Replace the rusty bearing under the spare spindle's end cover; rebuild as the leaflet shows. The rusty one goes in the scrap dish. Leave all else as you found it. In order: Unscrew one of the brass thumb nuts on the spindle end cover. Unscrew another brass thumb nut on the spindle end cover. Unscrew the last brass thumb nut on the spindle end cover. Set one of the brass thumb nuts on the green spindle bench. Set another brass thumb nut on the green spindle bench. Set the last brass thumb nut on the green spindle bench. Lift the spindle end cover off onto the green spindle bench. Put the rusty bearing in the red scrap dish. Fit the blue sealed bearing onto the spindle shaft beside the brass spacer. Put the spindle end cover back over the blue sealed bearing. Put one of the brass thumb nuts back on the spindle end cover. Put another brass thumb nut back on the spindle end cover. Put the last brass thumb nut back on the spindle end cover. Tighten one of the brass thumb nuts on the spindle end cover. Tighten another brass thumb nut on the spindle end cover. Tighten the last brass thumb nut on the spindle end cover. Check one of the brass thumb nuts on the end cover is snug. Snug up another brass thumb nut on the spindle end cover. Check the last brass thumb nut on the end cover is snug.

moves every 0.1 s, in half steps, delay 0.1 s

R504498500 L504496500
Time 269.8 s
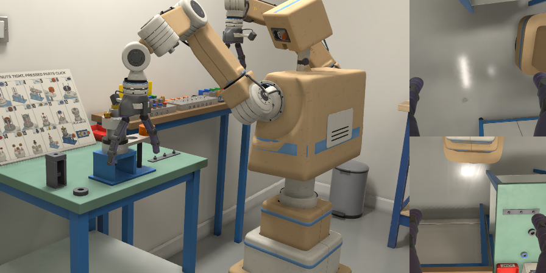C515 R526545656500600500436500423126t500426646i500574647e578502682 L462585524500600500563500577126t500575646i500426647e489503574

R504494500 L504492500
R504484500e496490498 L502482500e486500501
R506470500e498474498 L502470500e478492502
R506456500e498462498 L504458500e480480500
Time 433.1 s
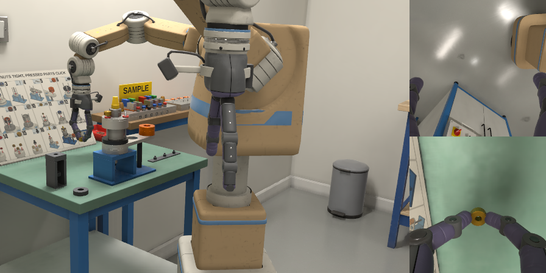C515 R405600631500600499576500435013t500485645i500515646e447509662 L508550401500600500487500599126t500575646i500426647e487477450

R577426462500530498500e522436506
R580424458500532498500e524426498
R576426456500530498500e523434492
R572426452498530498500e521436484
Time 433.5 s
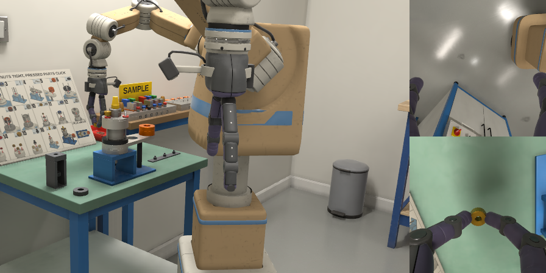C515 R419587624499600500562500422013t500485645i500515646e451499663 L509550401500600500487500599126t500575646i500426647e487477450

R567426445498532496500e518436473
R561426441500532496500e513444465
R555428436500530498500e516442455
R550428432498530498500e522438448
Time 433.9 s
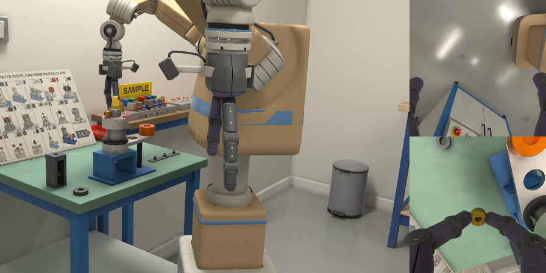C515 R433572612499600500543500410013t500485645i500515646e455486659 L509550401500600500487500599126t500575646i500426647e486477450

R544426425498532498500e521442441
R540430423498532498500
R536442421498534498500
R534464426498536498500
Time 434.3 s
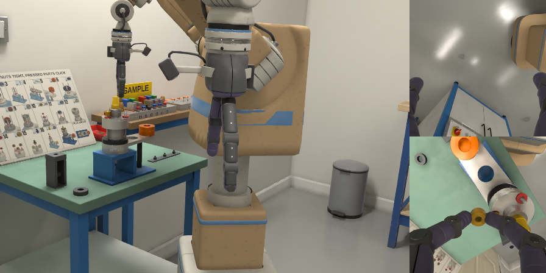C515 R443556594499600500519500402013t500485645i500515646e460472644 L509550401500600500487500599126t500575646i500426647e486477450

R527500442498538498500
R519532457498536498500
R512550479500524500500
R507550493498512500500
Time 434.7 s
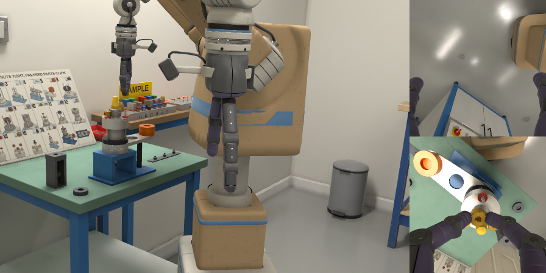C515 R447556583500600500495500400013t500485645i500515646e457473637 L509550401500600500487500599126t500575646i500426647e486477450

R504530500498506500500
hold
hold
hold
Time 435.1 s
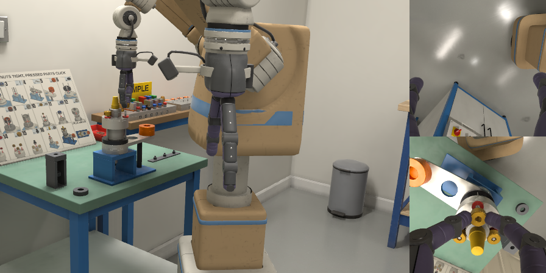C515 R448564582500600500489500401013t500485645i500515646e453477635 L508550401500600500487500599126t500575646i500426647e486477450

R502502502
R500508504
R500512504
R502512504e498502496
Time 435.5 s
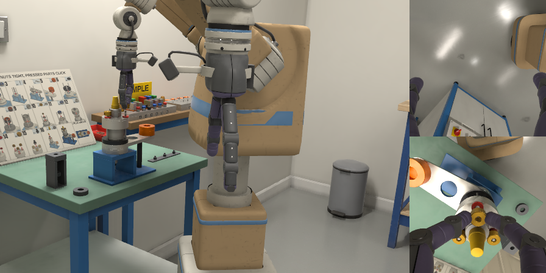C515 R448565582500600499489499401013t500485645i500515646e453478635 L509550401500600500487500599126t500575646i500426647e486477450

R502512502
R502510502
R502512502
R502510504
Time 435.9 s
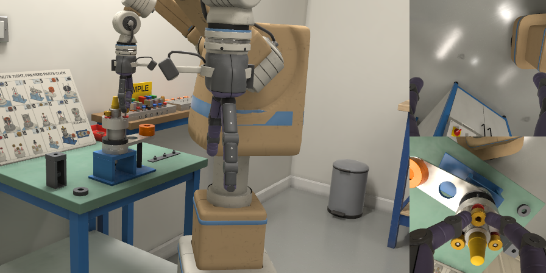C515 R447568582500600499489499401013t500485645i500515646e452479634 L509550401500600500487500599126t500575646i500426647e486477450

R502506504
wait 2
Rt500505498i500491497
Rt500500499i500499500
R502498502t500498500i500502500
Rt500496500i500504500
Rt500489501i500511500
